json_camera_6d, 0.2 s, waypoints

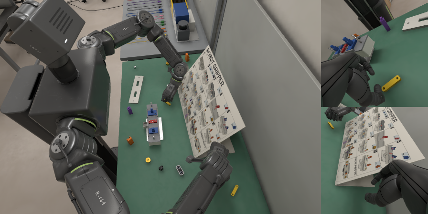R 199 192 714, 6 56 83, 44 -76 48, 11, tips 12 23 104, 13 57 106, 5 36 62, -9 34 55, -18 33 50. L 44 -45 1068, 6 56 83, 68 -63 38, 13, tips 14 -21 90, 14 -57 92, 6 -36 63, -8 -33 56, -18 -33 50. Base. Camera 912, -7 -56 -83
{"right": {"position": [0.199, 0.192, 0.714], "rotation": [-0.895, -0.334, 0.295, 0.441, -0.760, 0.478], "gripper": 0.011, "thumb": [0.012, 0.023, 0.104], "index": [0.013, 0.057, 0.106], "middle": [0.005, 0.036, 0.062], "ring": [-0.009, 0.034, 0.055], "little": [-0.018, 0.033, 0.050]}, "left": {"position": [0.044, -0.045, 1.068], "rotation": [-0.729, -0.542, 0.419, 0.682, -0.628, 0.375], "gripper": 0.013, "thumb": [0.014, -0.021, 0.090], "index": [0.014, -0.057, 0.092], "middle": [0.006, -0.036, 0.063], "ring": [-0.008, -0.033, 0.056], "little": [-0.018, -0.033, 0.050]}, "base": [0.000, 0.000, 0.000]}

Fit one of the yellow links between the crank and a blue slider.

{"right": {"position": [0.198, 0.191, 0.714], "rotation": [-0.896, -0.333, 0.295, 0.440, -0.760, 0.479], "gripper": 0.012, "thumb": [0.012, 0.022, 0.104], "index": [0.012, 0.056, 0.105], "middle": [0.005, 0.037, 0.062], "ring": [-0.009, 0.034, 0.055], "little": [-0.018, 0.033, 0.050]}, "left": {"position": [0.045, -0.037, 1.078], "rotation": [-0.717, -0.553, 0.425, 0.694, -0.622, 0.361], "gripper": 0.013, "thumb": [0.014, -0.021, 0.090], "index": [0.014, -0.058, 0.092], "middle": [0.006, -0.036, 0.063], "ring": [-0.009, -0.034, 0.055], "little": [-0.018, -0.033, 0.051]}, "base": [0.000, 0.000, 0.000]}
